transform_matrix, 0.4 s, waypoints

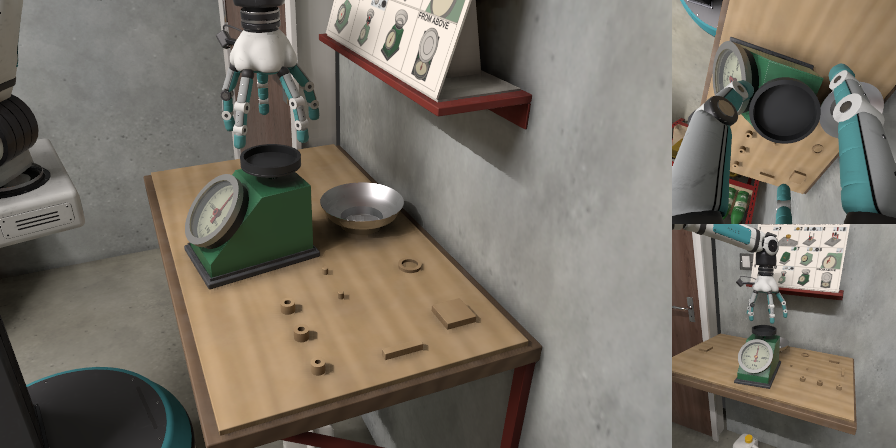R 452 -346 257, 0 0 -100, 77 -63 -1, 139, tips 0 -63 154, 77 -25 151, 50 69 147, -50 68 148, -79 -25 151. Base. Camera 55 -1219 604, 45 74 -50, 85 -52 -1
matrix: 0.634 0.773 -0.004 0.452 0.773 -0.634 0.003 -0.346 0.000 -0.005 -1.000 0.257; gripper: 0.139; thumb: 0.000 -0.063 0.154; index: 0.077 -0.025 0.151; middle: 0.050 0.069 0.147; ring: -0.050 0.068 0.148; little: -0.079 -0.025 0.151
base: 0.000 0.000 0.000

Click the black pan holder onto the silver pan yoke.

matrix: 0.634 0.773 -0.004 0.452 0.773 -0.634 0.003 -0.346 0.000 -0.005 -1.000 0.250; gripper: 0.106; thumb: 0.000 -0.038 0.153; index: 0.063 -0.021 0.155; middle: 0.042 0.058 0.151; ring: -0.041 0.056 0.151; little: -0.064 -0.021 0.154
